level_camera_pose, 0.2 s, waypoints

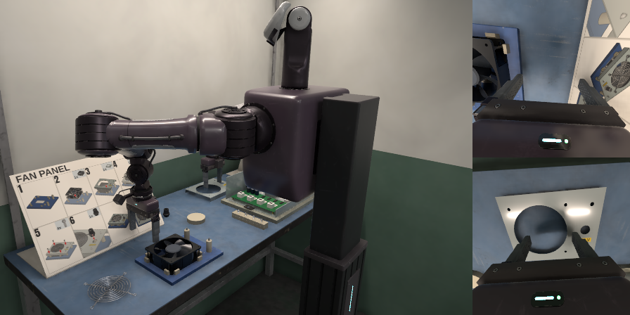R -90 577 1508, 0 100 -1, 61 0 80, 80. L -283 578 1046, 0 100 0, -77 0 63, 109. Base. Camera 622, 1 29 96, 100 -3 0
R478644627500600499561500580080 L429645512500600500423500563109 B500500500

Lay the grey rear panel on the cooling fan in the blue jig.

R479643630 L429645512501600500423501563110
